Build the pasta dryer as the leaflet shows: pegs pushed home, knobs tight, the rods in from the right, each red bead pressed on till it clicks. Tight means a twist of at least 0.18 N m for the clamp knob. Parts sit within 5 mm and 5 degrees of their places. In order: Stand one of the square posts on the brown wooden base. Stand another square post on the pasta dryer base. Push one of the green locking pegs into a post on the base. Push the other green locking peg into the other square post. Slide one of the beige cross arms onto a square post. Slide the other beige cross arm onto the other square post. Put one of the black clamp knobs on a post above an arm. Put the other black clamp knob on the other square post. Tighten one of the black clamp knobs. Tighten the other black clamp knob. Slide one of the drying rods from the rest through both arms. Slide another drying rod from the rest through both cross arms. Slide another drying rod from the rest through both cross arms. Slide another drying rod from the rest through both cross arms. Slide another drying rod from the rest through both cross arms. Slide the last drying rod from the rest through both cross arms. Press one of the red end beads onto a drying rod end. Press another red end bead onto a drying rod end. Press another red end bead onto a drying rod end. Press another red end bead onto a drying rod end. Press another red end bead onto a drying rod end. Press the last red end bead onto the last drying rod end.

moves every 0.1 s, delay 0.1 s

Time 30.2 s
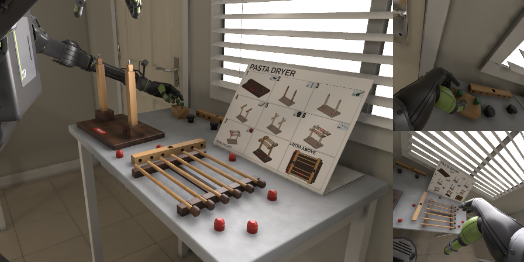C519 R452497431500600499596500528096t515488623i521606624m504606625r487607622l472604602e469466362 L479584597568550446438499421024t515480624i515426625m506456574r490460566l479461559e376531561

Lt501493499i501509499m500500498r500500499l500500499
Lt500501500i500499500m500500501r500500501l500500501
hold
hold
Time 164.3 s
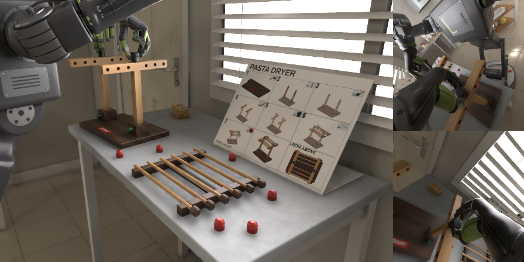C519 R449526517499600501581500559025t515527624i524567625m505567624r490543556l478542551e488475452 L411525560501600499490501599025t515473624i524433626m505433625r490457556l478458551e342498575

R498498498
R499498499
L500499499
Rt503522493i498487496m500491497 Lt501478493i499513496m500509496
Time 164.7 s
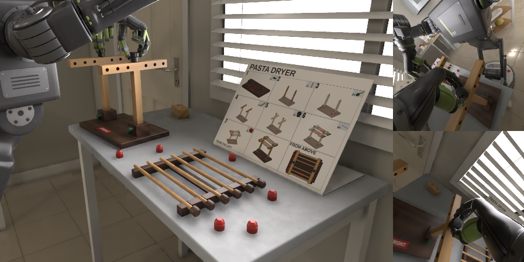C519 R449526517500600500581500559025t515527624i524567625m505567624r490543556l478542551e487474452 L411525559500600500490500599025t515473624i523432626m505433625r490457556l478458551e342498575

Rt501510498i499494499m500496499 Lt501490498i499506499m500504499
R499498499500499500500t500499500i500501500m500501500 L499498499501499500500t500501500i500499500m500499500
Rt500498500i500503500m500503500 Lt500502500i499497500m500498500
R500498498500499500500t500496500i500504500m500504500 L499499498500499500500t500504500i500496500m500496500
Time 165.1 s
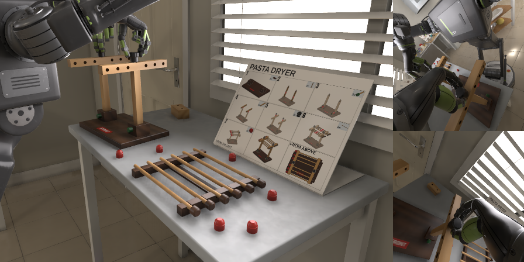C519 R449526517500600500580500560029t515524624i524569626m505568625r490543556l478542551e487474452 L411525559500600500489500599029t515475624i524430626m505431625r490457556l478458551e341498575

R500498498500485500500t500492500i500507500m500508500r500498502l500499501 L500499498500485500500t500507500i500493500m500492500r500502502l500501501
R500499499500465500500t500494500i500505500m500505501r500498506l501498505 L500499499500465500500i500495500m501494500r500502506l501502505e468497500
R500500498500453500500m501503501r500500505l500499504 L499499499500452500500r500500505l500501504
R500500497500449500500r500500503l501498504 L499498498500449500500r500500503l501502504
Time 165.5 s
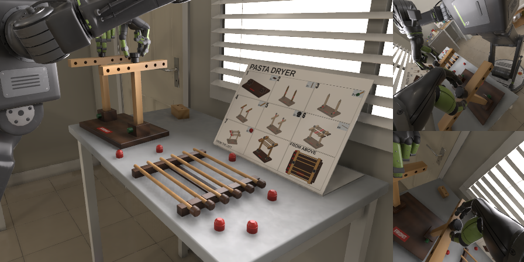C519 R449526517500600500547500588042t515518624i524575626m506575625r490541561l478540554e493481442 L411525560500600500447500585042t515482624i523424626m506424625r490459561l478460555e330497575

R500500497500449500500r500500502l501498503e514529467 L500498498500450500500r500500502l501502503
R501500499500451500500r500500502l501499503 L500499499500451500500r500500502l501501503
R501500500500452501500r500500502 L500499499500452499500r500500502e475490492
R500500500500453501500r500500502l500500502e505526502 L500499499500453499500r500500502
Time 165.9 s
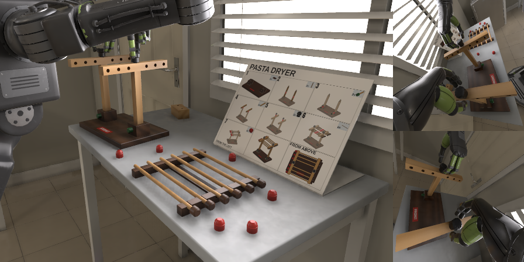C519 R449526517500600499475501597042t515518624i524575626m506575626r490541563l479539558e498492432 L411525559500600500404500527042t515482624i523424626m506424625r490459563l479461558e315494572

R500500499501453501500r500500502 L499498499500453500500r500500502l500500501
R499501498501452500500r500500502l500500501 L499499499500452500500l500500501
R500500499500452500500 L500499498500452500500r500501501e513479498
R499500499500450500500r500499501 L501499498500450500500r500501501
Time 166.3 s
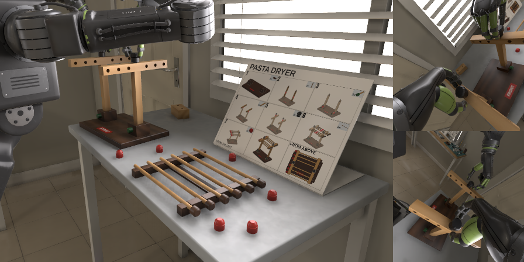C519 R449526517500600500418500557042t515518624i524575626m506575626r490541566l478539559e498501440 L411525559500600500409500458042t515482624i523424626m506424625r490459565l478461559e315487570

R499500499500449500500 L500498499500449500500
R499500499500448500500e487502544 L500499499500448500500e544472497
R499499499500452500500 L500499499500453501500
R499499499500471499500 L500498498501471501500
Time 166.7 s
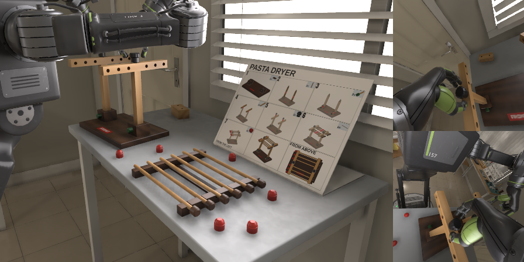C519 R449526517499600500401499485042t515518624i524575626m506575626r490540566l478539559e493503457 L411525560501600500462500407042t515482624i523424626m506424625r490460566l478461559e331476569

R499499498500491499500 L499499498
hold
hold
hold
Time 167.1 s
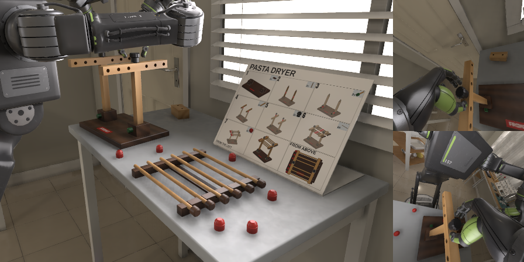C519 R449526517499600500403499477042t515518624i524575626m506575626r490540566l478539559e492503459 L411525559501600501470501405042t515482624i523424626m506424625r490460566l478461559e334475569

Rt500501500i500498500m500498500 Lt500499500i500502499m500501500
R500500500t500512500i500488500m500488500 Lt500488500i500512499m500511500
R500500499500501500500 L500500499500501500500i500512500m500511500
Ri500494499m500494499 Lt500498500i500501500m500501500
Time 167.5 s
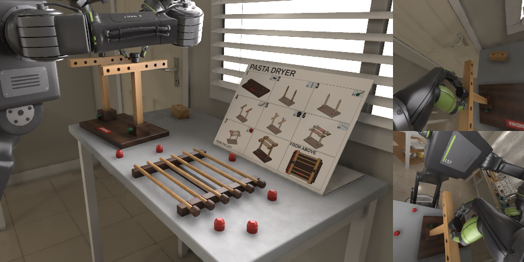C519 R449526517499600500402499478027t515524625i524567626m506567626r490540566l478539559e492503459 L411525560500600500470501405028t515475625i524432625m506432625r490460566l478461559e334475569

R499500499500504500500t501505499i499497499m500498499 L499499498500504500500t501489497i499503498m500502498r500500498l501499499
R500500499500521500500t502517495i498491497m499492496r500501498l501501498 L499500498500521500500t503476492i499510496m499508496r500500497l501500497
R500499499500540500500t503526491i498486496m499487495r500500497e513497465 L499499499500540500500t503470489i498515496m499513495r500500497l501500497e463520504
R500499499500550500500t503527490i498485495m499486494r500500497l501501497 L499499499500549500500t502473490r500500497l501500497
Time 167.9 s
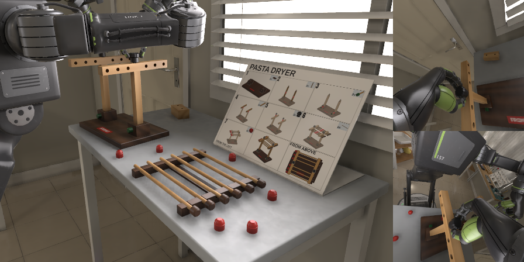C519 R449526517499600500400500509025t514526624i524567625m506566625r490540564l479539558e495503452 L411526559500600500442500419025t516472623i523431625m506432624r490460563l479461557e326479570

R499499498501552500500t504528490i498484495m500485494r500500497 L498499499500551499500t502472490i498517495m500514495r500500497
R499498499501551500500r500500497l500500498e507489461 L499498500500551499500r500500497l500500498
R500498499500549500500t504527491m500486495r500500497l500500498 L499499500500549499500r500500497l500500498
R500498499500548500500t504525491i497486496m499487495r500500497l500500498 L500499500500548499500l500499498
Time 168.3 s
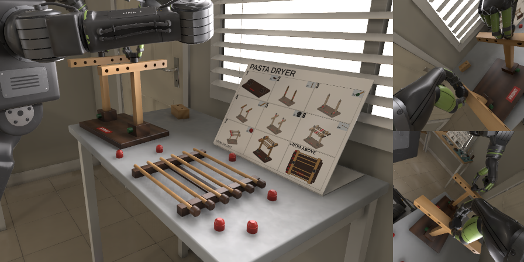C519 R449526517500600499433500574024t514526624i525566625m507566625r490540561l479540555e498498435 L411525559500600501402500480025t516472624i523432625m506433624r490460560l479461554e313490571

R500498499501548500500t504523493i497487497m499488496r500501497l500501498 L500499500499548500500m500512495r500499498l500499498
R499498499501548500500t504522493i497488497m499489496r500501497l500501498e496477494 L500499499499548500500
R499498499501548500500t504520494i498488497m500490496l500501498 L500499499500548499500
R499498499500548500500t503518495i498489497m500491497r500501498l500501498 L499499499500548499500t502472490m499512496r500499499l500499499
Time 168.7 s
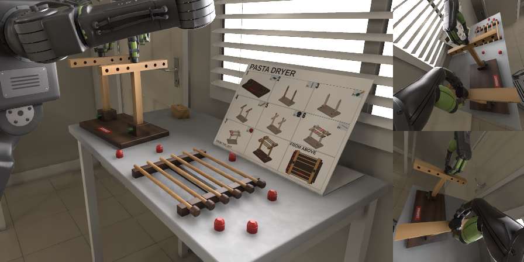C519 R449527517500600500499500600025t514526624i524566626m506565625r490541557l478541552e497489432 L411525559500600500413500549025t516472624i524432625m506433624r490459558l479460552e319496573

R498497500500550501500t503517495i499490497m500492497 L499499499500550499500
R498497500500552500500r500501499e483469538 L500499499500552499500
R499498500500552500500r499502499 L500499499500552500500t501473490i498516496r500499499l500499499e547500502
R499497499500543500500t503519495i498489497m500491497 L499499498501542500500
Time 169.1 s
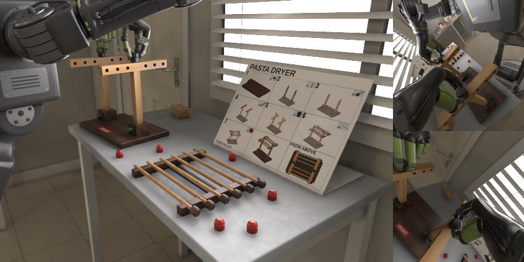C519 R449527517499600501567500574025t514525624i524566626m506565625r490542556l478542551e490477447 L411525560501600499470501596024t515472624i523432625m505433625r490458557l478459551e336498576

R498497498500523499500t504521494 L499499498501522500500
Ri498488496m500490496
R499498498499501500500 Lt502475491i499515495m501511495r499499499
Lm501511496
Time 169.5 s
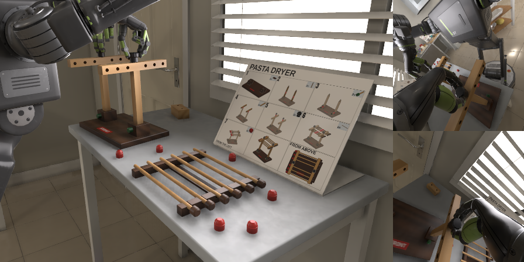C519 R449527517500600501581500559025t515525624i525566625m506565625r489543556l478542551e487475452 L411525559501600500489500599024t515472624i524432625m506433625r490458556l478458551e341498575

Rt503522494 L500499499t501476492i498514496
L500499499500501500500m499510496
R499498499
R499497498
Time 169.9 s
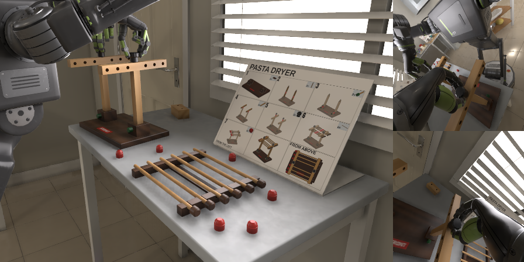C519 R449526517500600500581500559025t515525624i525566625m506565625r489543556l478542551e487475452 L411525559501600500490500600025t514473624i523432625m506433625r490457556l478458550e342498575

R499497498
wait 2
R499497499500499500500t502512497i499494498m500495498 L499499499500499500500t501487496i499508498m500506498
Rt500501500i500499500m500499500 L499498499500498500500t500499500i500501500m500501500
Rt500498500i500502500m500502500 Lt500502500i500498500m500498500
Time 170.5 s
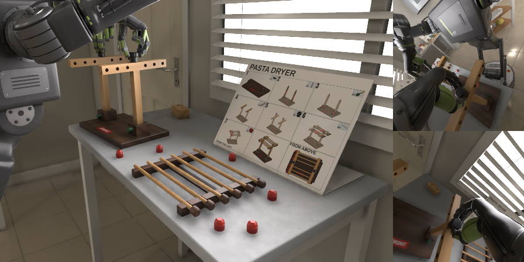C519 R449526517500600500580500559026t515524624i525566625m506566625r489543556l478542551e487474452 L411525559500600500489500599026t514474624i524432625m506433625r490457556l478458550e341498575

R499497499500496500500t500496500i500504500m500504500 L500499498501496500500t500503500i500496500m500496500
R500498498500479500500t500493500i500509500m500510500r500499502l500499501 L500499498501479500500t501507500i500492500m500492500r500501502l500501501e481496500
R500500498500460500500i499508500m500509500r500498504l500499504 L500499499500460500500t501507500i500493500m500492500r500501504l500501503
R500500497500450500500t500498500i499504500m500505500r501497505l500499503 L499498499500451500500t501505500i500497500m501496500l501502506
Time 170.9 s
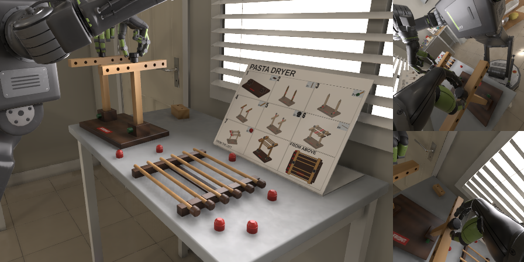C519 R448526517500600500559501581042t515518625i525575626m506575626r490542558l478541552e492479445 L411525560500600500459500591041t514480624i524425625m506425625r490458558l478459552e333497575

R500500498500448500500r500499506l501499505e517529463 L499498498500449500500t501501500r500501506l501501503
R501500498500450500500r500500504 L500498498500450500500r500500504l501502503
R501500499501452501500r500501503l500500503 L500499499500452500500r500499503l501501503e469490492
R500501499501452501500r500500502l500500502 L500499500500452499500r500500502l501501503
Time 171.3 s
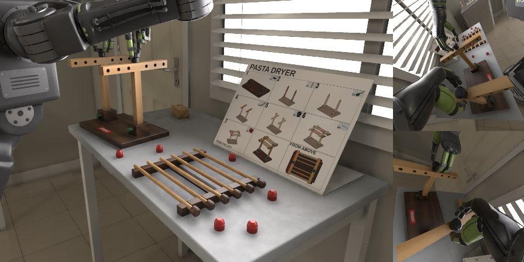C519 R448526517500600500487500599042t515518625i524575626m506576626r490541564l478540557e497490432 L411525559499600500408499539042t515482624i524424625m507424625r490458563l479461557e317495573

R500501499500453501500e505528505 L500499499500453499500
R500500499500453500500r500499501 L499499498500453500500r500501501l500500501
R500500499500452500500r500499501l501500501 L500499499500452500500r500501501l500500501
R499500499500451500500 L500499499500452500500
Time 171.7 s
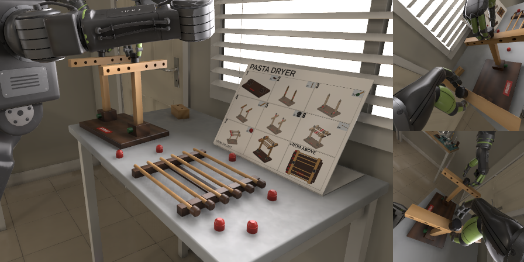C519 R449526517500600500426500567042t515518625i524575626m506576626r490540565l478540559e498500437 L411525559500600500405500470042t515482624i524424625m507424625r490459565l479461559e314489571

R499500499500449500500l501499501 L500498498500450500500r500500501e527474499
R499500499500448500500 L500498498500448500500r500500501
R499499499500447500500e485500545 L500498498500447500500
R499499499500458500500 L500499499501458501500
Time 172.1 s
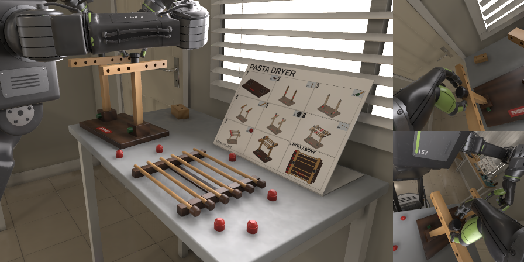C519 R449526517499600500400499496042t515518625i524575626m506576626r490540566l479539560e494503455 L411525559501600500452500412042t515482624i524424625m507424625r490460566l479461559e328478570

R499499499500479500500 L499499499501478501500
R499499498500494499500
hold
hold
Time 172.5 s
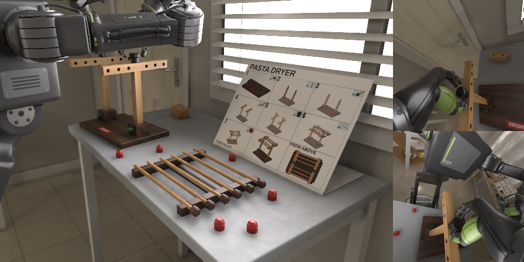C519 R448526517499600500403499477042t515518625i524575626m506576626r490540566l479539560e492503459 L411525559501600501470501404042t515482624i524424625m507424625r490460566l479461559e334475569

hold
hold
R500500500
hold
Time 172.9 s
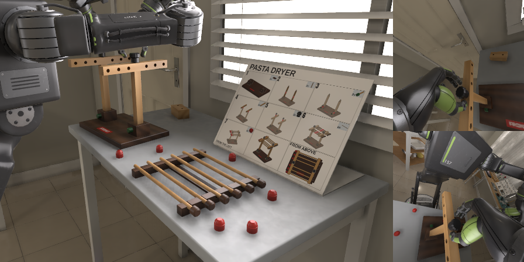C519 R449526517500600500403500477042t515518625i524575626m506576626r490540566l479539560e492503460 L411525560500600501470501405042t515482624i524424625m507424625r490460566l479461559e334475569

R500500499
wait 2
R499499499500501500500t500505500i500495500m500495500 L500500499t500496500i500505500m500504500
R499500499t500504500i500496500m500496500 L500500499500501500500t500489500i500512500m500511500
Rt501510498i499495499m500495498r500501499l500500499 Lt500489500m500511500
